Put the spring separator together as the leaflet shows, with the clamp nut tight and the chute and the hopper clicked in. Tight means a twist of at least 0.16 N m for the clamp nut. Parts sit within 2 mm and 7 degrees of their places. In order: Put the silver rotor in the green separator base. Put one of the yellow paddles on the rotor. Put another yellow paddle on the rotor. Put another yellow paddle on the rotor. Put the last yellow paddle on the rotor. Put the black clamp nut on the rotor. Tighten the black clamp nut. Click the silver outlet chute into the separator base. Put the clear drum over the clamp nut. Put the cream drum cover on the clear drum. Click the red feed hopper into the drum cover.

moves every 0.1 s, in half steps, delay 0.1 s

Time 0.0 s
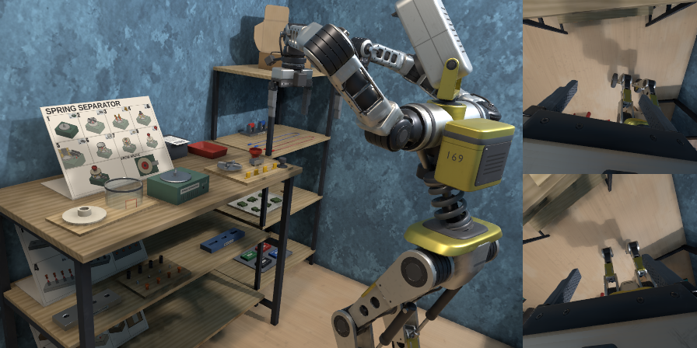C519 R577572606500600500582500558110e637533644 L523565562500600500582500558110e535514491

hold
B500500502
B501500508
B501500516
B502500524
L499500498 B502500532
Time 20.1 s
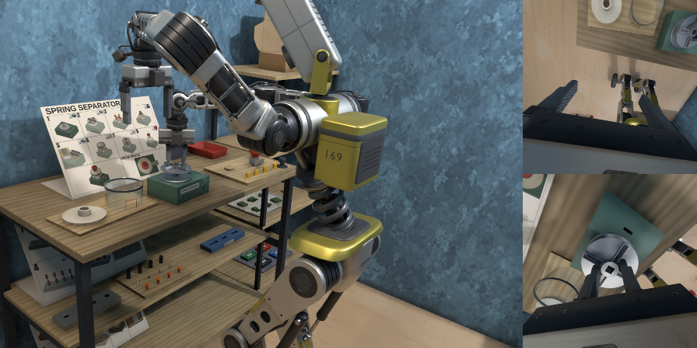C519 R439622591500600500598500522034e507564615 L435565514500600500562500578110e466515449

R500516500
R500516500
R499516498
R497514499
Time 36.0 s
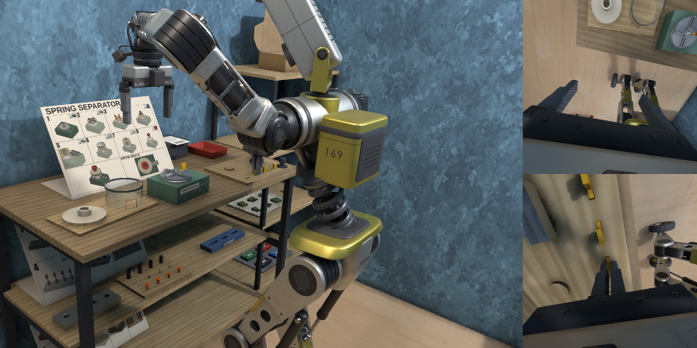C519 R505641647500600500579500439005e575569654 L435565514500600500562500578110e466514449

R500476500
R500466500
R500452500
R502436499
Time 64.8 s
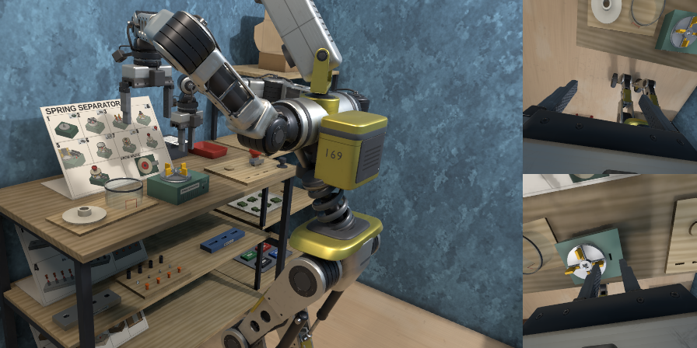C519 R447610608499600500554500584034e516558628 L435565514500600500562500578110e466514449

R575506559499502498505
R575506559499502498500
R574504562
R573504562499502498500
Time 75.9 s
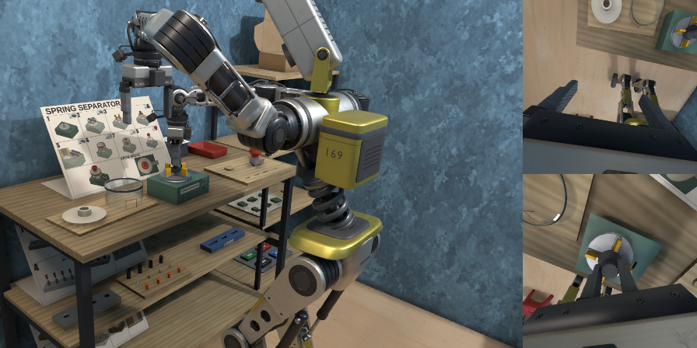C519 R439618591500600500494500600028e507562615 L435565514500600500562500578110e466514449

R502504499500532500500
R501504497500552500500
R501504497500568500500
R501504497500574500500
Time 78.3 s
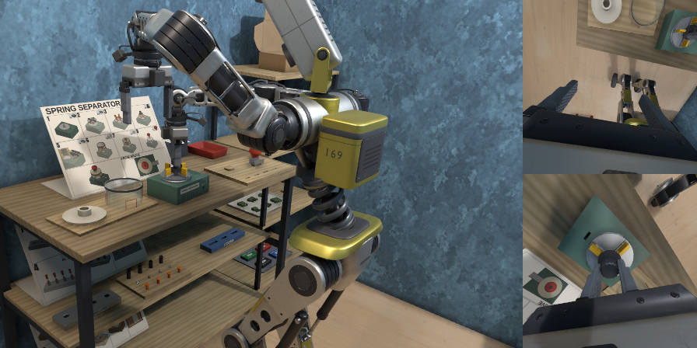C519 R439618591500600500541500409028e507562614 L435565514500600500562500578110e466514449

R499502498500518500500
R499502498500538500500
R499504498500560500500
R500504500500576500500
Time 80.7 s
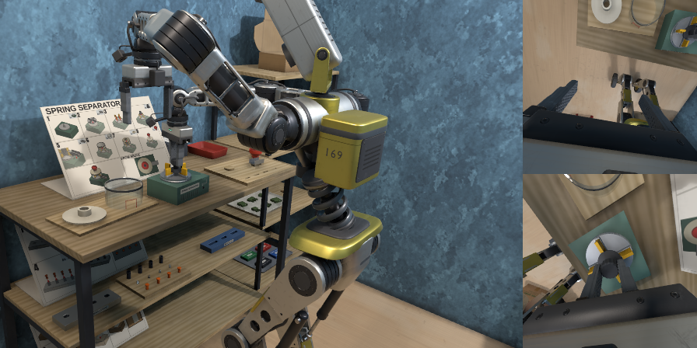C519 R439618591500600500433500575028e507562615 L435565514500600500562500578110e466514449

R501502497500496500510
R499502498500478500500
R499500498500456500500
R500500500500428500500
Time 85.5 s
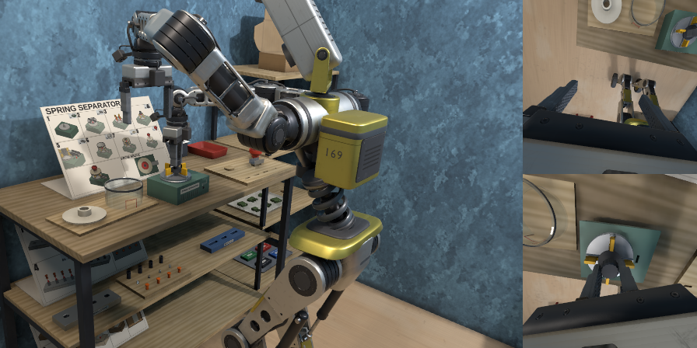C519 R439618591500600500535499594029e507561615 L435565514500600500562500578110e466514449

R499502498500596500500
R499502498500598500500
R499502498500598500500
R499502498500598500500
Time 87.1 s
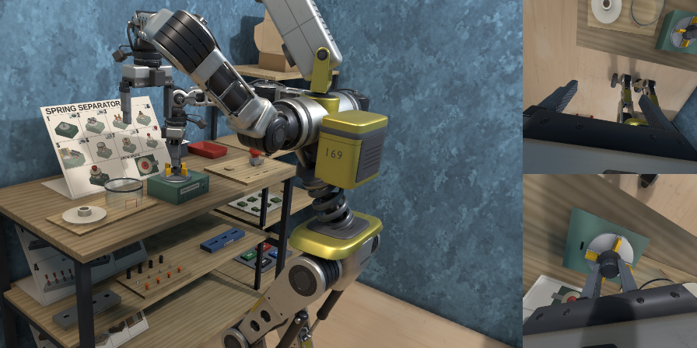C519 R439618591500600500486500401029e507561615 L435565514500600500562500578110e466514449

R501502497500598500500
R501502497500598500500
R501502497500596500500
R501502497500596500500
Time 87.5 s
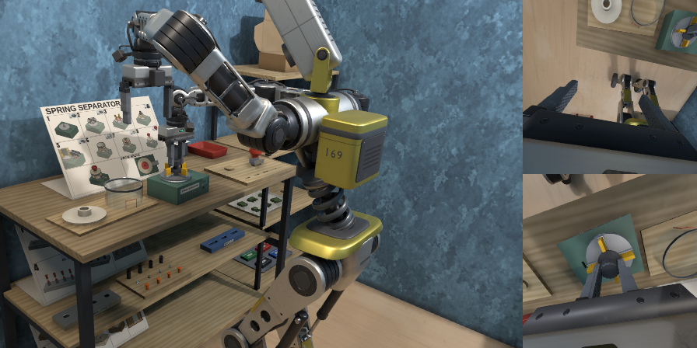C519 R439618591499600500423500436029e507561615 L435565514500600500562500578110e466514449

R501502497500598500500
R501502497500598500500
R501502497499598498500
R501502497500596500500
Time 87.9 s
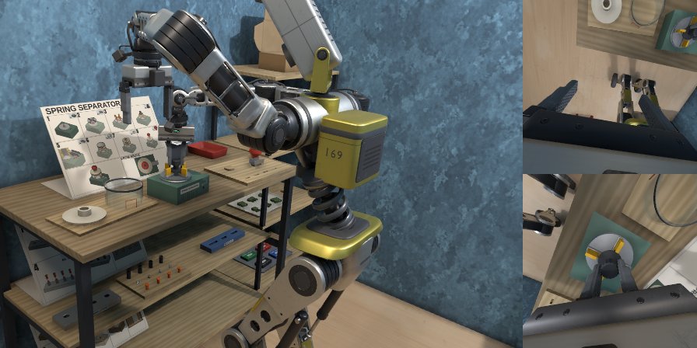C519 R439618591500600501400500504029e507561615 L435565514500600500562500578110e466514449

R501502497500596500500e501508502 Le499500498
R501502497498594501500
R501502497498578501500
R501502497498556501500
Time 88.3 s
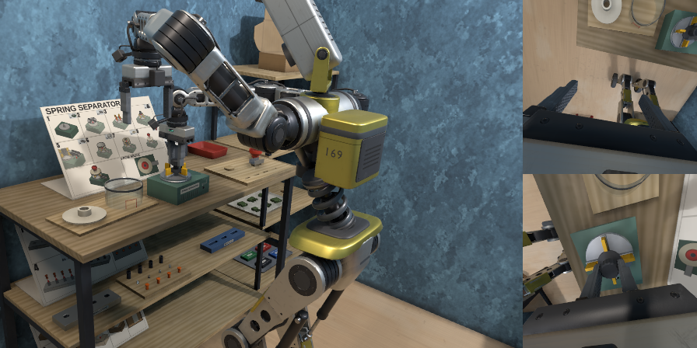C519 R439619591500600501420499561029e507562615 L435565514500600500562500578110e466514449

R501502497499530498500
hold
hold
R501502497498500501514
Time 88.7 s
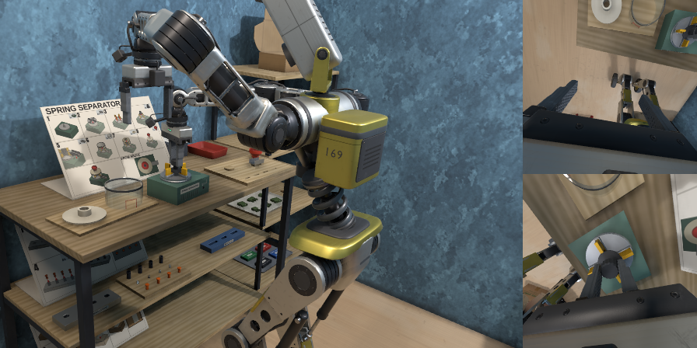C519 R439619591500600501434500575029e507562615 L435565514500600500562500578110e466514449

R501502497498500501510
R502500499
hold
R500498500500496500500
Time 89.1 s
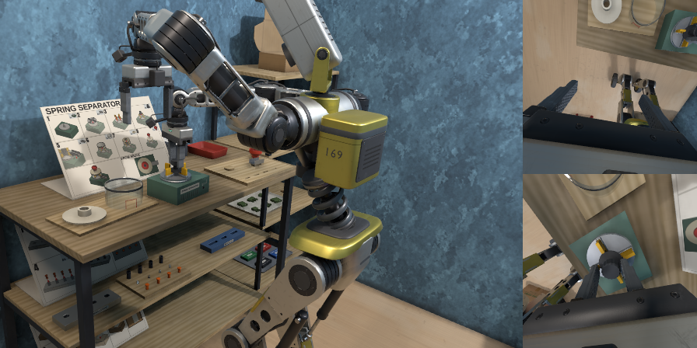C519 R439619591500600500434500575039e507562615 L435565514500600500562500578110e466514449

R498498501500478500500
R500500500500454500500
R500500500500428500500
R498500501500406500500
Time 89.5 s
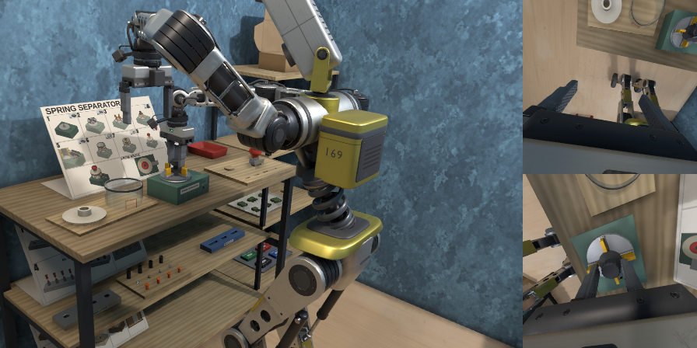C519 R439619591500600500413500550039e507562615 L435565514500600500562500578110e466514449

R498500501502398499500
R500500500502396499500
R500500500500396500500
R500500500500396500500
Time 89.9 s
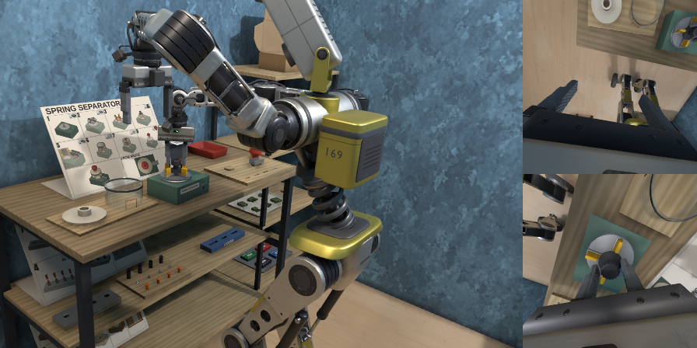C519 R439619591500600500403500474039e507562615 L435565514500600500562500578110e466514449

R498500501500396500500
R498500501500394500500
R499500498500394500500
R499500498500396500500
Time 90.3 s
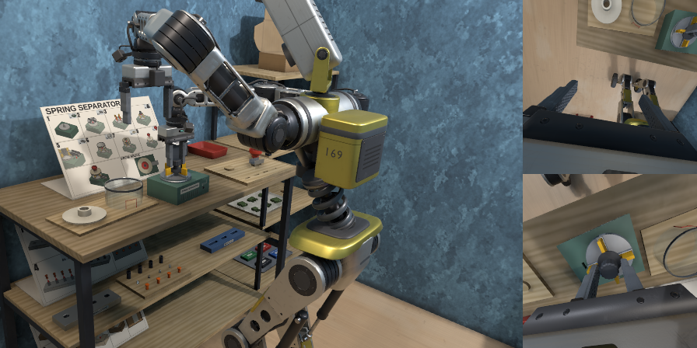C519 R439619591500600500442500419039e507562615 L435565514500600500562500578110e466514449

R500500500500396500500
R500500500500396500500
R500500500500396500500
R500500500500396500500
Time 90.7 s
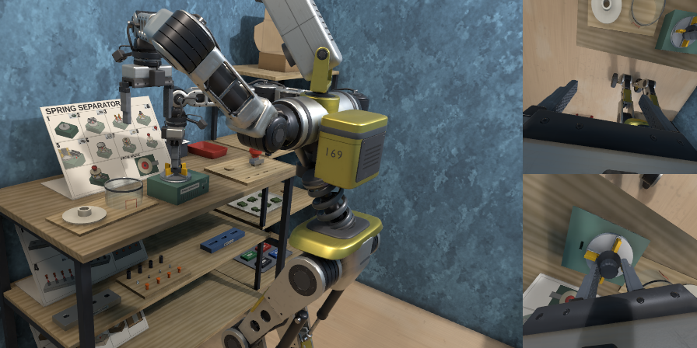C519 R439619591500600500516500401039e507562615 L435565514500600500562500578110e466514449

R501500502500396500500
R501500502500396500500
R500500500500396500500
R500500500499396498500
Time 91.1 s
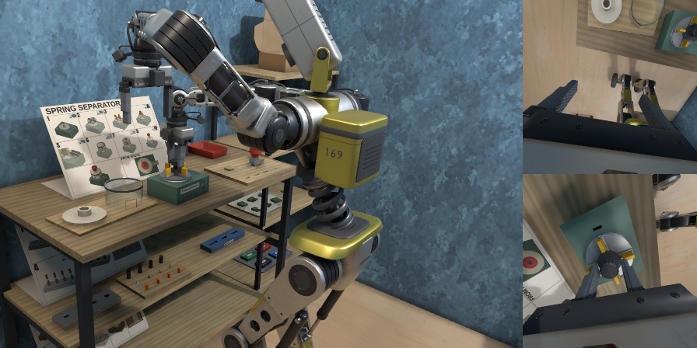C519 R439619591500600500581500441039e507562615 L435565514500600500562500578110e466514449

R500500500499396498500
R500500500500396500500
R500500500500394500500
R500500500500396500500
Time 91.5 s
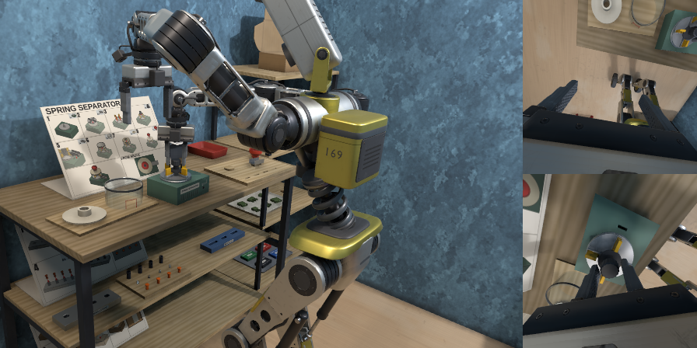C519 R439619591500600500597500526039e507562615 L435565514500600500562500578110e466514449

R500500500500396500500
R500500500500396500500
R500500500500396500500
R500500500500398500500
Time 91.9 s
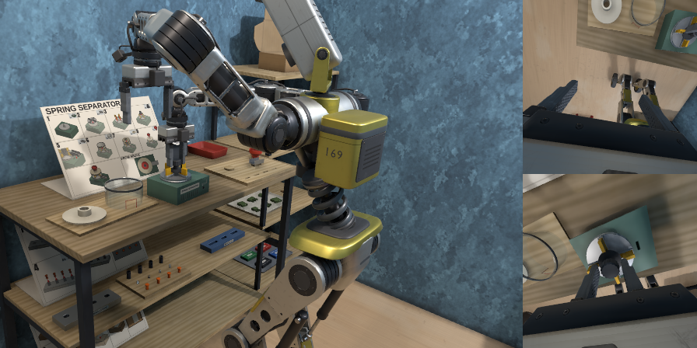C519 R439619591500600500550500586039e507562615 L435565514500600500562500578110e466514449

R500500500500416500500
R500500500500440500500
R500500500500468500500
hold
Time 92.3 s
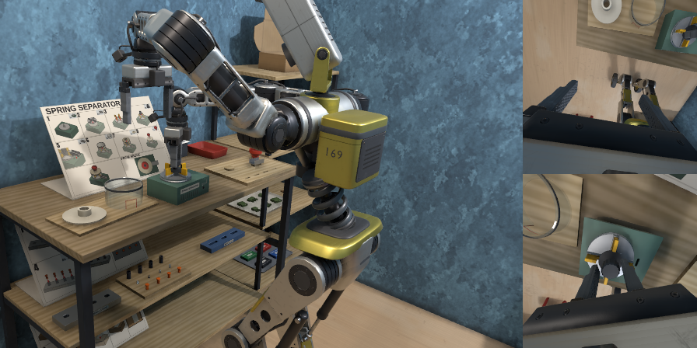C519 R439619591500600500507500600039e507562615 L435565514500600500562500578110e466514449

hold
R500500500500502500495
hold
R500500500500500500495
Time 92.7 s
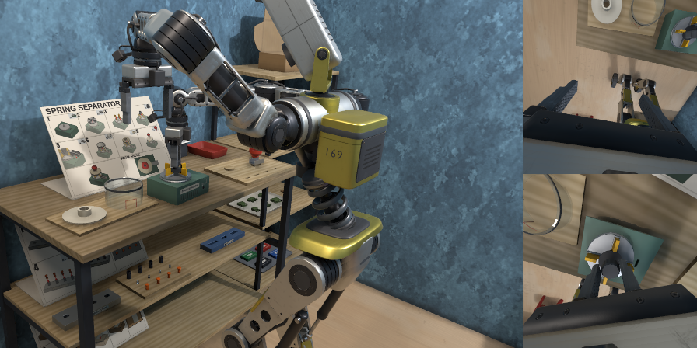C519 R439619591500600500506500600034e507562615 L435565514500600500562500578110e466514449

hold
R501500497500500500495
hold
R501500497500500500495
hold
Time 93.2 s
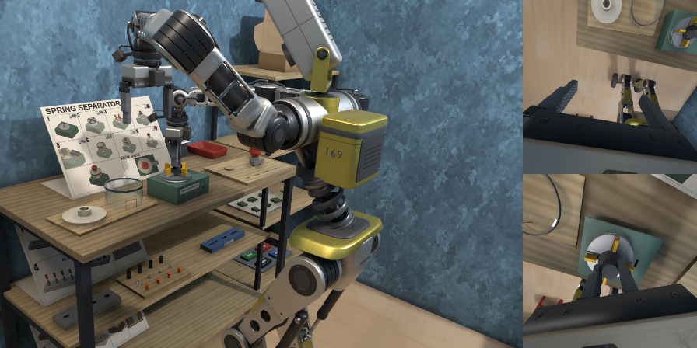C519 R439619591500600500506500600028e507562615 L435565514500600500562500578110e466514449

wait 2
R499500498500520500500
R499500498500544500500
R499500498500568500500
R499500498500586500500
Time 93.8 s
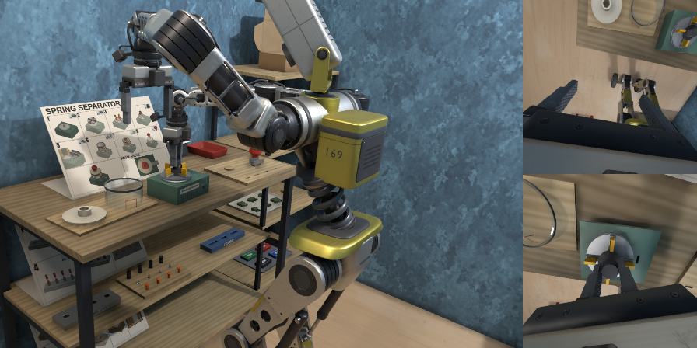C519 R439619591500600500528500596028e507562615 L435565514500600500562500578110e466514449

R499500498500596500500
R499500498500598500500
R501500497500598500500
R501500497500598500500
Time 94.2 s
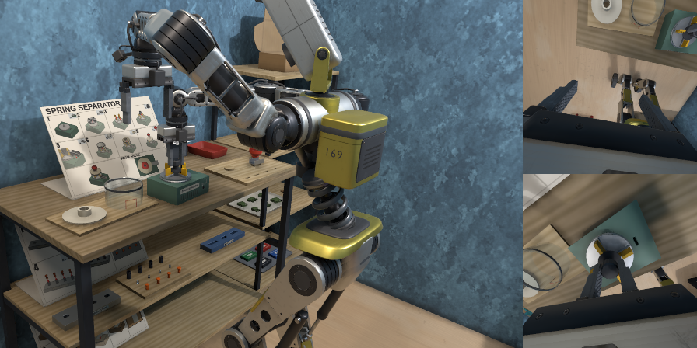C519 R439619591500600500588500547028e507561615 L435565514500600500562500578110e466514449

R499502498500598500500
R499502498500598500500
R499502498500596500500
R498502496500596500500
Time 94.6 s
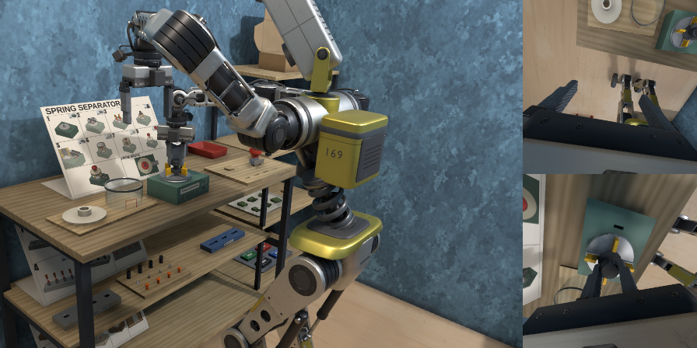C519 R439619591500600500597500476028e507561615 L435565514500600500562500578110e466514449

R500502496500598500500
R500502496498598501500
R501502497498598501500
R501500497500598500500
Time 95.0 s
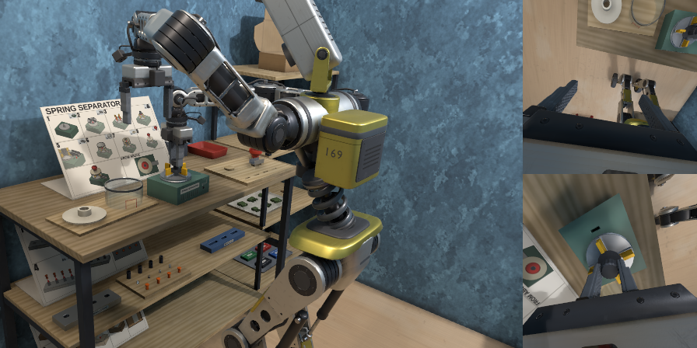C519 R439619591500600500563500422028e507561615 L435565514500600500562500578110e466514449

R501500497500596500500
R501500497500596500500
R501500497500598500500
R501500497500598500500
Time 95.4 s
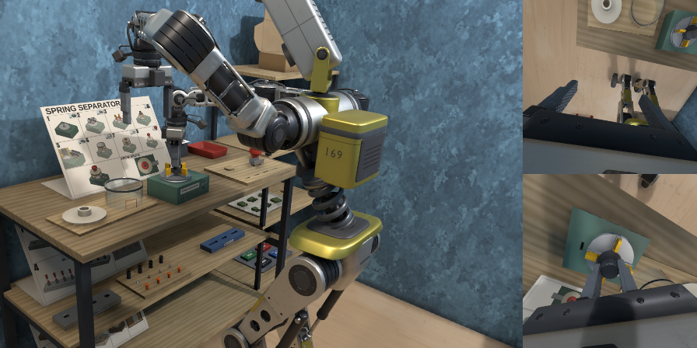C519 R439619591500600500495500400028e507561615 L435565514500600500562500578110e466514449

R501500497500596500500
R501502497500596500500
R501502497500598500500
R501502497500598500500
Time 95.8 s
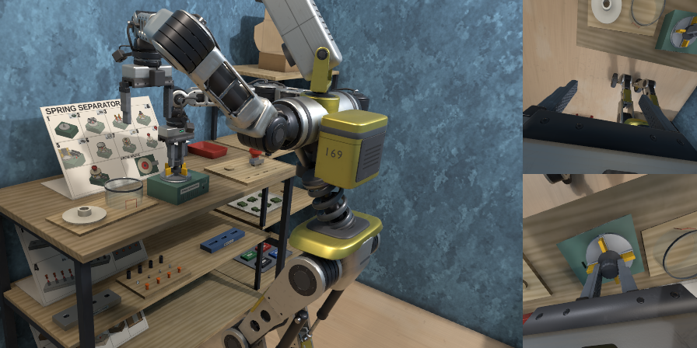C519 R439619591500600500423500436028e507561615 L435565514500600500562500578110e466514449

R501502497500598500500
R501502497500598500500
R501500497500598500500
R501500497500596500500
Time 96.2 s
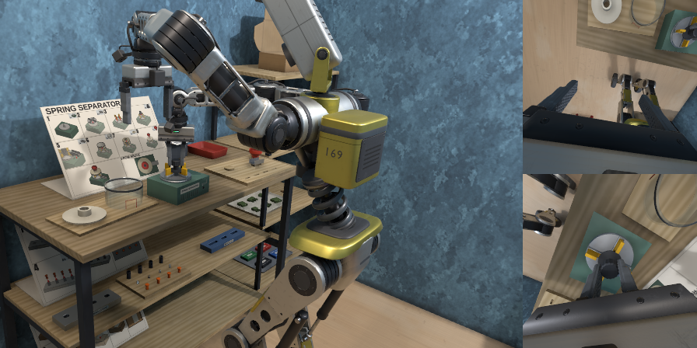C519 R439619591500600501400500495028e507561615 L435565514500600500562500578110e466514449

R501500497500596500500e502506499
R501500497500594500500
R501500497498578501500
R501500497498556501500
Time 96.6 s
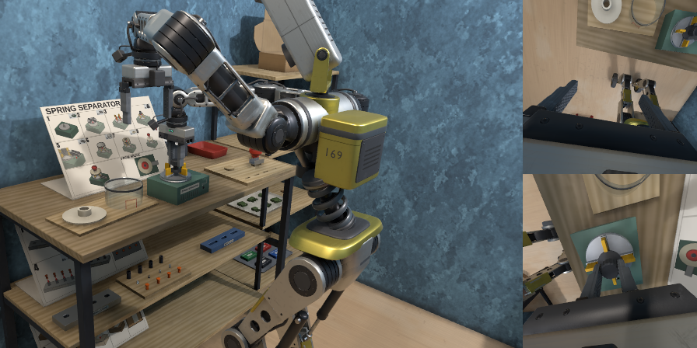C519 R439619591500600501420500561028e507562615 L435565514500600500562500578110e466514449

R501500497500530500500
hold
hold
R501500497500498500514
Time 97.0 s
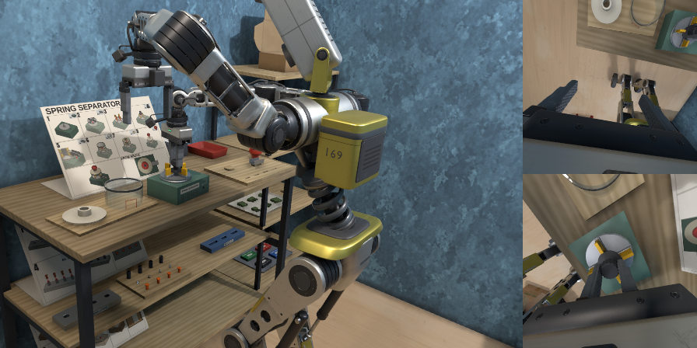C519 R439619591500600501434500575028e507562615 L435565514500600500562500578110e466514449

R501500497500498500510
R500500500500496500500
R499500503500478500500
R500500500500456500500
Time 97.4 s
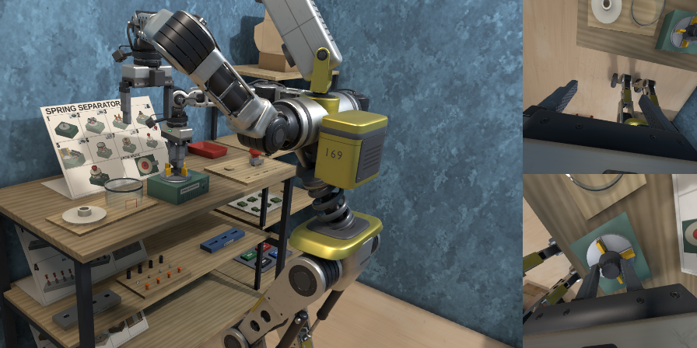C519 R439619591500600500431500573038e507562615 L435565514500600500562500578110e466514449

R500500500500428500500
R500500500500406500500
R501500502500398500500
R500500500500396500500
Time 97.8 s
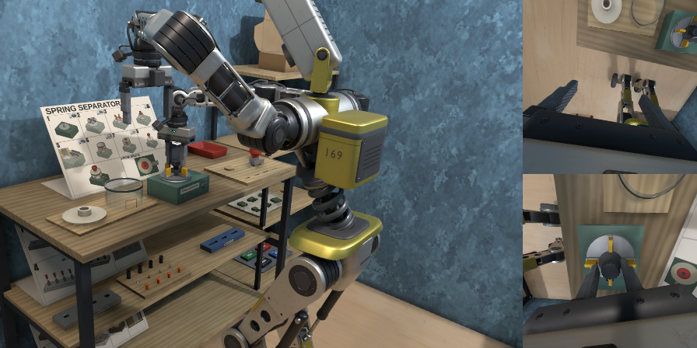C519 R439619591500600500403500523038e507562615 L435565514500600500562500578110e466514449

R500500500500396500500
R500500500500396500500
R500500500500396500500
R498500501500396500500
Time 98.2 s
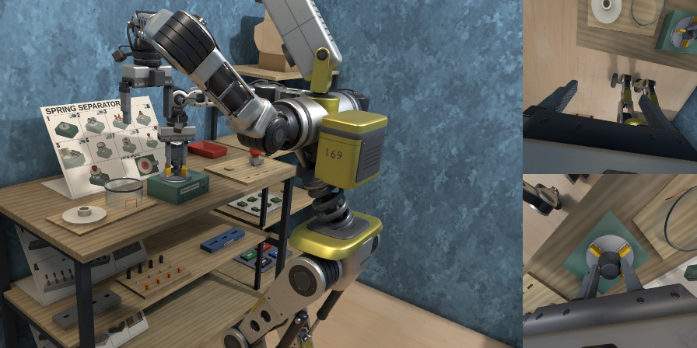C519 R439619591500600500415500448038e507562615 L435565514500600500562500578110e466514449

R498500501500396500500
R500500500500396500500
R500500500500394500500
R500500500500394500500
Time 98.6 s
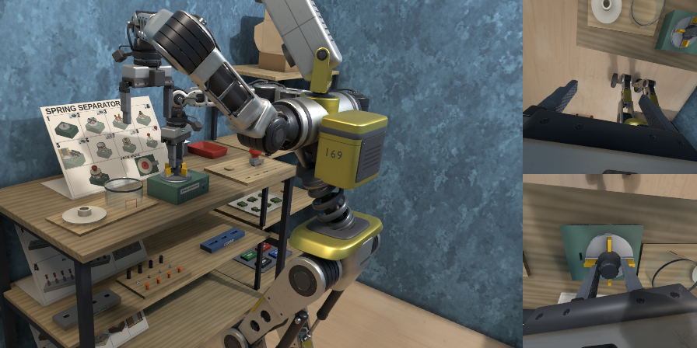C519 R439619591500600500477500403038e507562615 L435565514500600500562500578110e466514449

R499500498500396500500
R499500498500396500500
R500500500500396500500
R501500502500396500500
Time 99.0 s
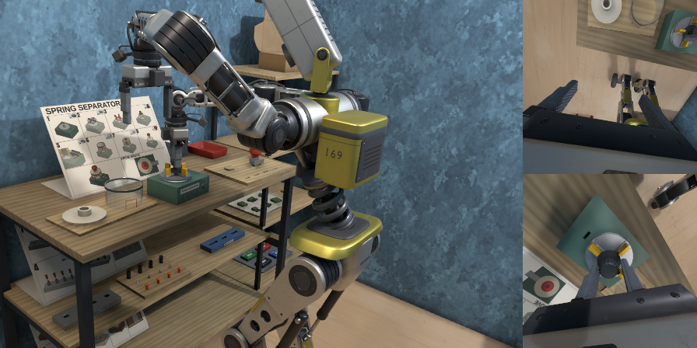C519 R439619591500600500561500421038e507562614 L435565514500600500562500578110e466514449

R501500502500396500500
R500500500500396500500
R500500500498396501500
R500500500498396501500
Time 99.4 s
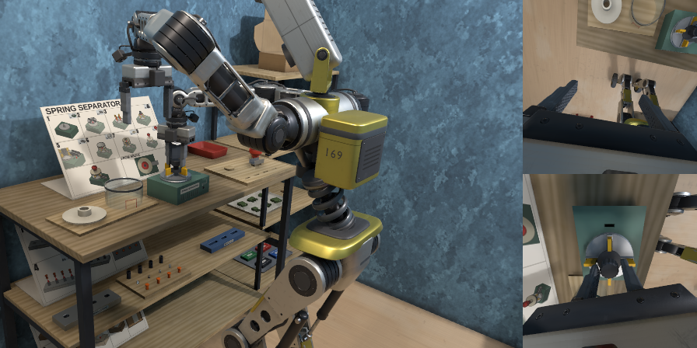C519 R439619591500600500599500487038e507562615 L435565514500600500562500578110e466514449

R500500500500396500500
R500500500500396500500
R500500500500394500500
R501500502500396500500
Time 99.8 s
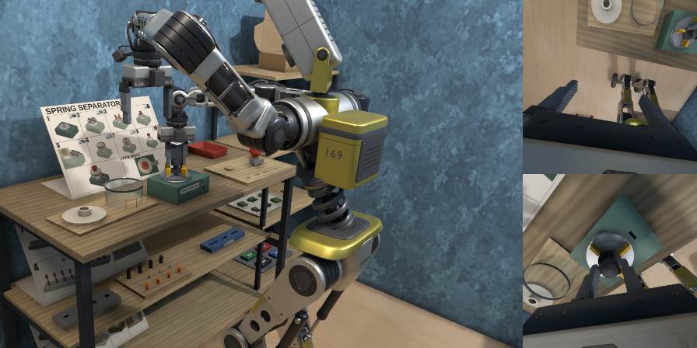C519 R439619591500600500585500552038e507562615 L435565514500600500562500578110e466514449

R500500500500396500500
R500500500500398500500
R500500500500418500500
R500500500502442499500
